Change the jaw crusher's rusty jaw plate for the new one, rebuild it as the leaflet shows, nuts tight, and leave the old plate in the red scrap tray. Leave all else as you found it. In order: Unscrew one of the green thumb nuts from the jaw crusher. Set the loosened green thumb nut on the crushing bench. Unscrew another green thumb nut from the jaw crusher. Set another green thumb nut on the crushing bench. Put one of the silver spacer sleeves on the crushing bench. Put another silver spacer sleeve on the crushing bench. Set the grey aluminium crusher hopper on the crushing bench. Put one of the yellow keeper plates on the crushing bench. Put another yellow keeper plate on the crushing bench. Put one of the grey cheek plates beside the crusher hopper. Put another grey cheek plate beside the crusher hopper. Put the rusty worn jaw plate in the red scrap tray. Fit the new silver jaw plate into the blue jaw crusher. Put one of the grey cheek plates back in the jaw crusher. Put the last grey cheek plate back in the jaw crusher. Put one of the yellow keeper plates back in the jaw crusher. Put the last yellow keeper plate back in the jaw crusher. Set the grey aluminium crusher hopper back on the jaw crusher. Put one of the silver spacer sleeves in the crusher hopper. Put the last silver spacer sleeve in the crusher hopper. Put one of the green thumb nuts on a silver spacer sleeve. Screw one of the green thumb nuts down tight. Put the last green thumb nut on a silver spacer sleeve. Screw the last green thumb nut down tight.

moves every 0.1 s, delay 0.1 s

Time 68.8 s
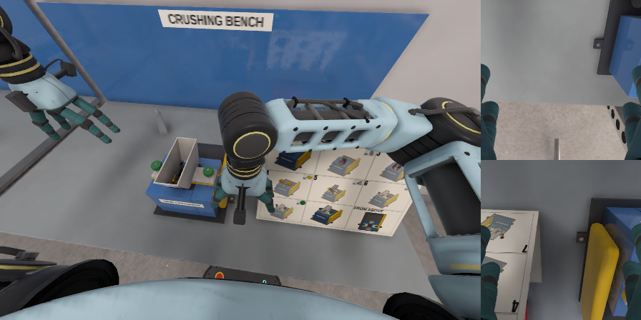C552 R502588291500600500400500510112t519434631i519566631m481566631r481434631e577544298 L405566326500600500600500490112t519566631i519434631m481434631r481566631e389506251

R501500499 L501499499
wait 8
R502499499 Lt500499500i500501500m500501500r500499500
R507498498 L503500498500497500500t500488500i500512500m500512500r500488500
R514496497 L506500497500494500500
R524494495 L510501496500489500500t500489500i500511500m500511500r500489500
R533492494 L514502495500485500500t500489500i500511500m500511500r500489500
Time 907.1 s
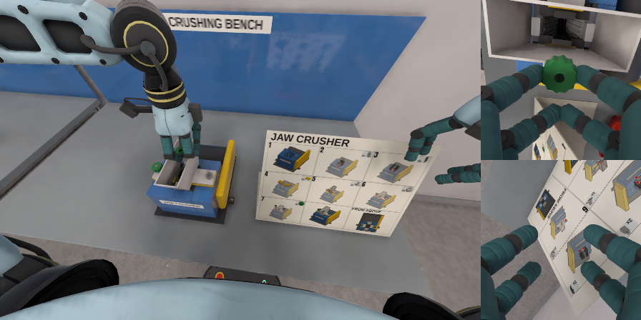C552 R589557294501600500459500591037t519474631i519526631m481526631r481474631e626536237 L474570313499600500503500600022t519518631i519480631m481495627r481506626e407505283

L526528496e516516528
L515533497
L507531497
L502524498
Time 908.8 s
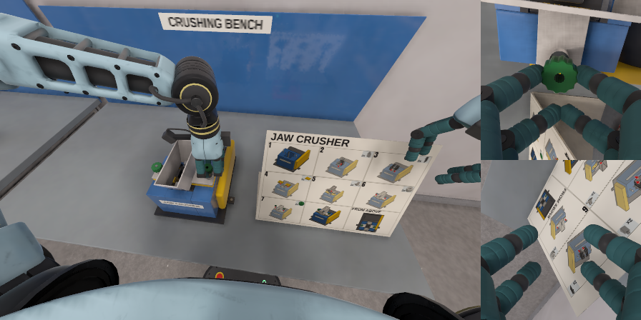C552 R589557294501600500459500591037t519474631i519526631m481526631r481474631e626536237 L483586312500600500503500600022t519518631i519480631m481495627r481506626e412510292

hold
L499500499
hold
L499501499
Le499504502
L499501499
L499501499
L499501499
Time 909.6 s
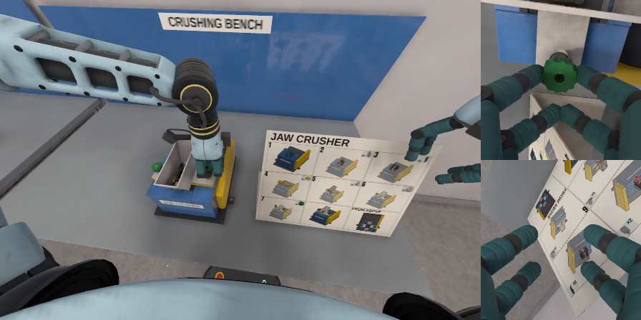C552 R589557294501600500459500591037t519474631i519526631m481526631r481474631e626536237 L483586312500600500503500600022t519518631i519480631m481495627r481506626e412511292

L499502498
L499502498
L500503499
hold
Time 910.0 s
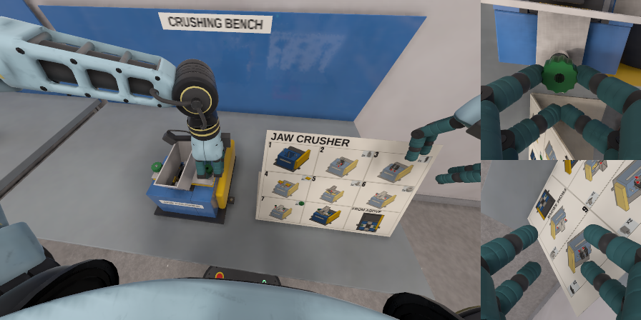C552 R589557294501600500459500591037t519474631i519526631m481526631r481474631e626536237 L483587312500600500503500600022t519518631i519480631m481495627r481506626e412511293

L499503499
L499503499
L499503499
L499503499
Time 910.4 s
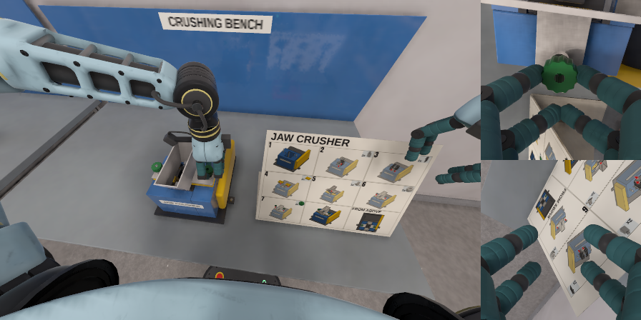C552 R589557294501600500459500591037t519474631i519526631m481526631r481474631e626536237 L483588312500600500503500600022t519518631i519480631m481495627r481506626e412512293

hold
L499502499
L499502499
L499502499
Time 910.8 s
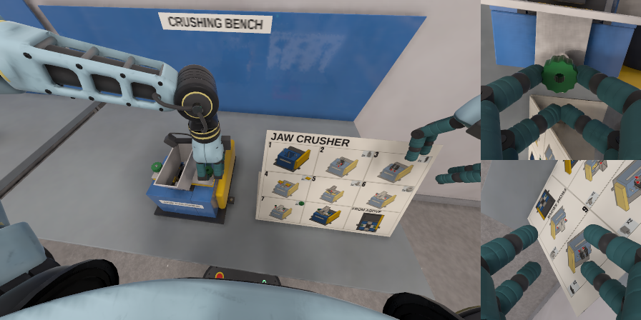C552 R589557294501600500459500591037t519474631i519526631m481526631r481474631e626536237 L483589312500600500503500600022t519518631i519480631m481495627r481506626e412512293

L499503499
L500502499
hold
L499499499
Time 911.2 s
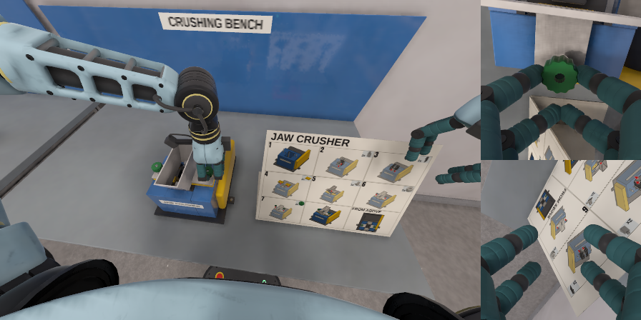C552 R589557294501600500459500591037t519474631i519526631m481526631r481474631e626536237 L483589312500600500503500600022t519518631i519480631m481495627r481506626e412512293

hold
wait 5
L499500499500502500500
L499500496500514500500
L499500494501528500500
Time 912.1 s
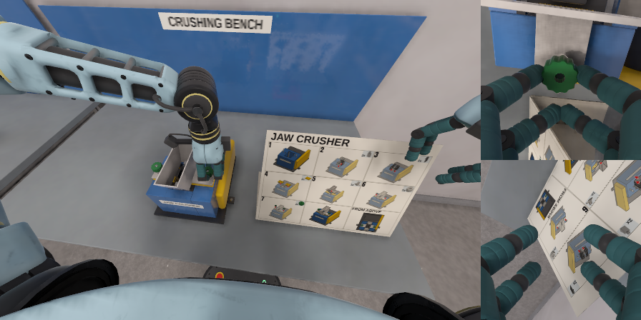C552 R589557294501600500459500591037t519474631i519526631m481526631r481474631e626536237 L483589312500600500505500600022t519518631i519480631m481495627r481506626e412512293

L498500492501539500500
L497500492500544500500e493510503
L496500492500545500500
L495500493500543500500
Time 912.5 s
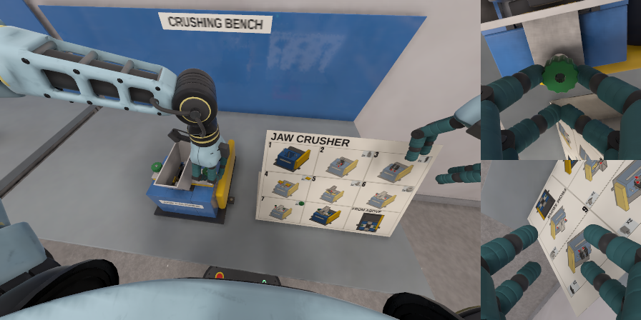C552 R589557294501600500459500591037t519474631i519526631m481526631r481474631e626536237 L482589310500600501546500589022t519518631i519480631m481495627r481506626e410514294

L496500495500531500500
hold
hold
hold
